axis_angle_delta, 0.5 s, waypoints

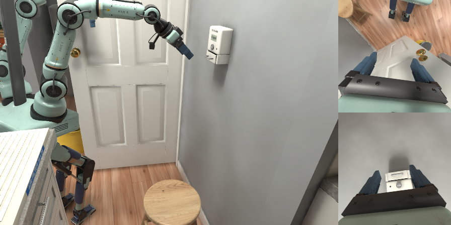R 291 -646 1141, 50 -50 -71, 70 71 0, 80. L 297 -21 1210, 0 0 -100, 0 100 0, 94. Camera -623 -1067 1368, 78 42 -47, 49 -87 3

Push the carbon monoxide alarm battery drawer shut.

done
